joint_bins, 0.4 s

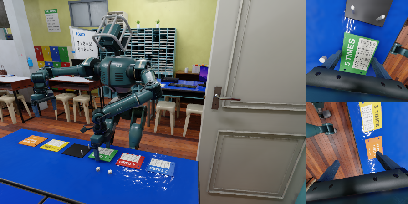R joints 81 62 -81 110 -93 93 -45, 427 -288 161, 0 0 -100, 100 5 0, 110. L joints 82 31 -105 83 85 -70 -33, 502 153 21, -1 0 -100, -100 -5 1, 89. Torso joints 353. Base. Camera 1062 596 540, -90 -28 -33, -30 95 1

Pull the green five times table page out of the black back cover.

128 128 128 128 128 128 128 255 127 128 128 127 128 129 128 193 128 128 128 128
